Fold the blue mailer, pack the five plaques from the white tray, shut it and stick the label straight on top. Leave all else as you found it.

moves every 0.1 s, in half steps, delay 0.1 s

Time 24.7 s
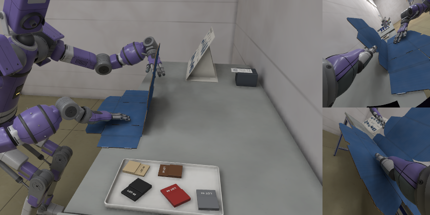C524 R446639492521596516575474561029t556604574i526643598m505653601r482644598e359614428 L494611586508594467476534591026t556396574i528364604m504346602r482355597e420600620

Ri500499499m498489511r500498502 L461478545510506501500i499493493
Ri499497501r500498502 L433464521516520503500
L424462510518524503500e480486538
Ri500498501m498488512 L436470505516522503500e479480542
L461482503510514503500e487482529
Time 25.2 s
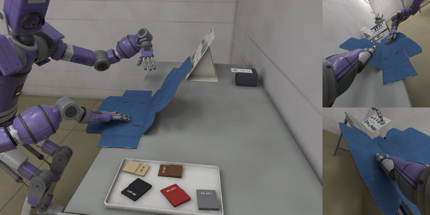C524 R446639492521597515575474561029t556604574i526642596m505654601r482645598e359614428 L479603593504598478489522597030t556396574i527357597m504346602r482355597e415597631

Ri500500501m498487513 L485494500e494490513
Ri500499502 Le499496504
Ri500499503
hold
Ri500498503m498486514
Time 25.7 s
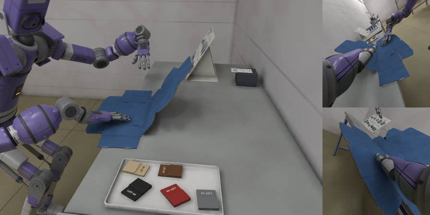C524 R446639492521597516575474561030t556604574i526643597m505654601r482645598e359614428 L477602593502598480491521597030t556396574i527357597m504346602r482355597e414596632

Ri500497503
hold
Ri501498503m498486514 L502502499
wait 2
Ri500499502m498486513
Rr500498502 Lt508505502i499504504m500502502
Lt522527517i498510511m500512511r501505505
